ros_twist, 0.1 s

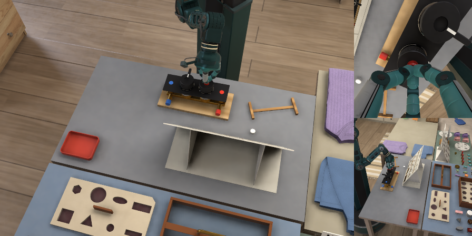R 197 265 151, 0 0 -100, -79 -61 0, 0, tips 0 -6 153, 6 3 153, -6 4 152. Base. Camera 807 928 1321, -30 -43 -85, -79 61 -3

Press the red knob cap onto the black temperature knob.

twist: {linear: {x: 0.001, y: 0.003, z: -0.013}, angular: {x: 0.00, y: 0.00, z: 0.00}}
gripper: {position: 0.015}
thumb: {thumb_x: 0.000, thumb_y: 0.000, thumb_z: 0.000}
index: {index_x: 0.000, index_y: 0.000, index_z: 0.000}
middle: {middle_x: 0.000, middle_y: 0.000, middle_z: 0.000}
cmd_vel: {linear: {x: 0.000, y: 0.000}, angular: {z: 0.00}}
